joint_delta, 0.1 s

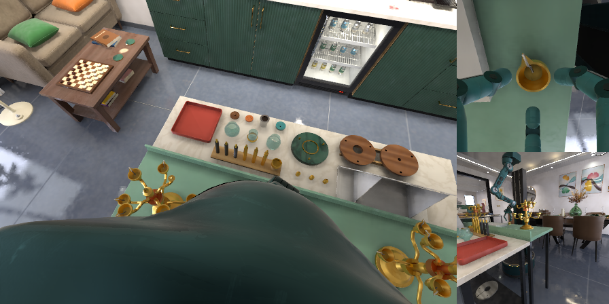R joints -158 -40 106 8 -106 11, 110 -27 827, 1 0 -100, -83 56 0, 55, tips 0 -36 152, 31 18 152, -31 18 152. Torso joints 844. Base. Camera 91 18 1719, 44 13 -89, 28 -96 0

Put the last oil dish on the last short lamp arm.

R498501498501502501500t500500500i500500500m500500500 B500500500
